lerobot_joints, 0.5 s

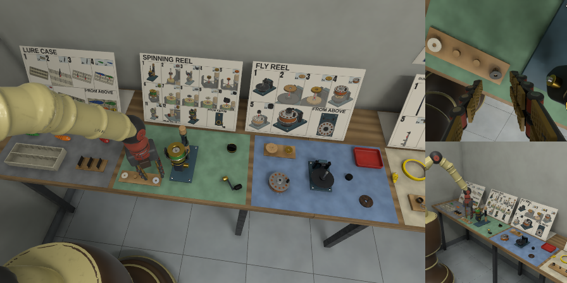R joints 39 5 43 100 0 32 130, 396 -300 78, 0 0 -100, 19 -98 0, 44. Torso joints 158. Base. Camera -58 -470 932, 54 -7 -84, -17 -99 -2
{"j1.pos": 39.3, "j2.pos": 5.1, "j3.pos": 43.3, "j4.pos": 99.8, "j5.pos": -0.4, "j6.pos": 31.6, "j7.pos": 130.2, "grip.pos": 34, "t1.pos": 157.8, "forward.pos": 0.0, "left.pos": 0.0, "turn_left.pos": 0.0}

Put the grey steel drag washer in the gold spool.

{"j1.pos": 39.2, "j2.pos": 6.2, "j3.pos": 44.1, "j4.pos": 99.3, "j5.pos": -0.4, "j6.pos": 29.9, "j7.pos": 130.3, "grip.pos": 24, "t1.pos": 157.9, "forward.pos": 0.0, "left.pos": 0.0, "turn_left.pos": 0.0}
